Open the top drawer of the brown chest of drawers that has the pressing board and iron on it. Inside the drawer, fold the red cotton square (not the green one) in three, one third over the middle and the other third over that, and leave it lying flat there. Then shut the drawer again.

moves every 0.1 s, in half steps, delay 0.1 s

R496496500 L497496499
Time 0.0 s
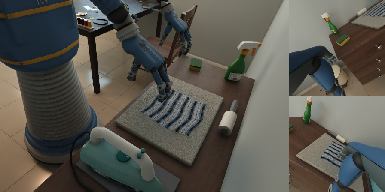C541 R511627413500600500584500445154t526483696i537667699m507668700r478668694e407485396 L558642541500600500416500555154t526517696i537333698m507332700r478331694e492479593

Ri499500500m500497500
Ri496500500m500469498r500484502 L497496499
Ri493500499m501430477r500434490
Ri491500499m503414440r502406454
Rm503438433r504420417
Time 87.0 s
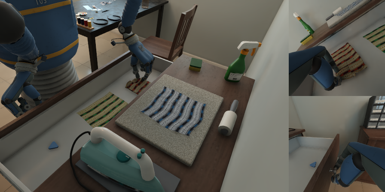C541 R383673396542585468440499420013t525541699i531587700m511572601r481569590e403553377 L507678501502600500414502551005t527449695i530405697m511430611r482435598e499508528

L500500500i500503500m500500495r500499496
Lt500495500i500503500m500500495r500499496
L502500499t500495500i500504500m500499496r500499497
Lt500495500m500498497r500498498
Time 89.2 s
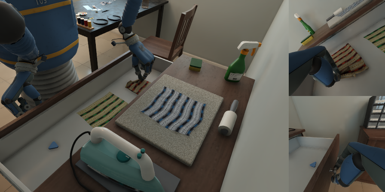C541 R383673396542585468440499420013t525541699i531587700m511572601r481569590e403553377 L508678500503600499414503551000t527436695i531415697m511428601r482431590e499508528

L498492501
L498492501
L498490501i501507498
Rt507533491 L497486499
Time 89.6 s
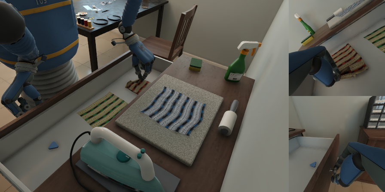C541 R383673396542585468440499420013t525541699i531587700m511572601r481569590e403553377 L508677500503600499414503551000t527436695i531415698m511428601r482431590e499507528

L497480497
L496474495t501492498
L492468493
L491468491t499504502i499496502m499502519r500504516
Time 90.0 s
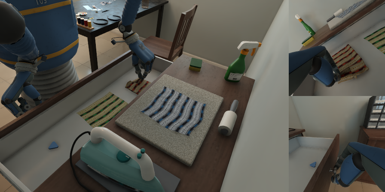C541 R383673396542585468440499420013t525541699i531587700m511572601r481569590e403554377 L508675500503600499414503551000t527436696i531416698m511428601r482431590e499505528

L491474491t499502502i499497502
Lt500501502i500499502
Lt500497501i500503501m500499504
Lt500496500
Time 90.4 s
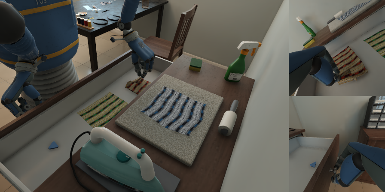C541 R383673396542585468440499420013t525540699i531587700m511572601r481569590e403554377 L507672499503600499414503551000t526439698i530412700m510431619r482436606e497501527

Lt501494498i501506498m500500499r500500499
Lt501488497i502512496m500500495r500500495
Lt501494498i501506498m500501495
R498498501 Lt500496499i500504499m500501495r500500495
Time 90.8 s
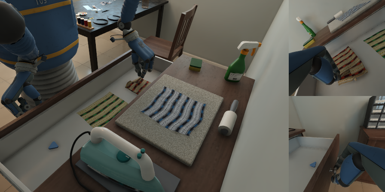C541 R383673396542585468440499420013t525540699i531587700m511572601r481569590e403554377 L507671499503600499414503551000t526436698i530415700m511430618r482435605e497501527

Lt500498499i501503499m500500495r500500495
Lm500500495r500499496
Lm500499496r500498497
Lr500499499
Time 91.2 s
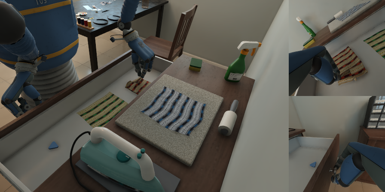C541 R383673396542585468441499420013t525541699i531587700m511572601r481569590e403554377 L507671499503600499414503551000t526436698i531415700m511431611r482435598e497501527

Rt506527493i504473488m500501498r500501498 Lt500500499i500501499m500499500r500500501
Rt504521496i502480492m500501497r500502497 L498496501t500510500i498490501m500500505r500501505
Rt504519496i501482493r500501498 L498494501t500520500i497477502m500500509r500501508
Rt503522495i501479492m500500501 Lt500523501i497475501m500500509r500501508
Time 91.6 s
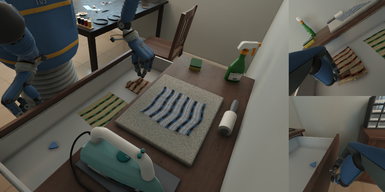C541 R383673396542585468440499420014t526540699i532587700m511573599r481570588e403554377 L507671499503600499414503551000t526441697i530410701m511430612r482435600e497501527

Rt504519496i502482493m500500501r500499501 Lt500516500i498484499m500500504
Rt505522495i504479492m500500502 Lt500507500i499494498m500500502
Rt504517497i503484494
hold
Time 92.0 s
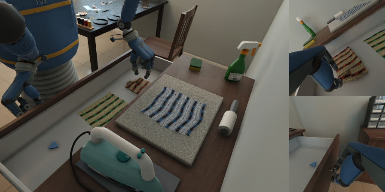C541 R383673396542585468441499419014t525541699i530588700m511573600r481569589e403554377 L507671499503600499414503551025t526460698i528390700m511430619r482435606e497501527

Rr500500501
hold
hold
Lt500499500
L498494501
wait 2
L498494501
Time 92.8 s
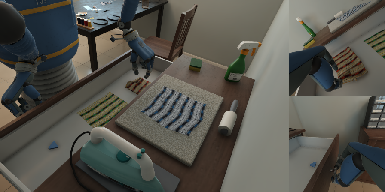C541 R383673396542585468441499420014t525541699i531588700m511573601r481569590e403554377 L507671499503600499414503551024t526460698i528390700m511430620r482435606e497500527

hold
L497494499
hold
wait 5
L514512498501504502500
